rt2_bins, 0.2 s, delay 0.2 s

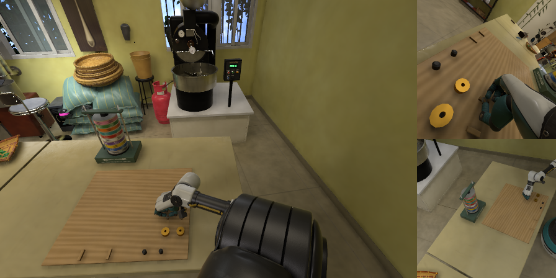R 372 -342 11, 0 0 -100, 86 50 0, 3, tips 17 32 106, 19 57 108, 6 43 74, -10 40 66, -21 39 59. Base. Head -62 38. Camera 30 -81 748, 37 -69 -62, -88 -47 0

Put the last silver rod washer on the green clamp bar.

0 128 128 130 128 128 128 255 128 128 128 127 128 127 128 128 126 128 128 126 128 129 127 128 128 128 128 128
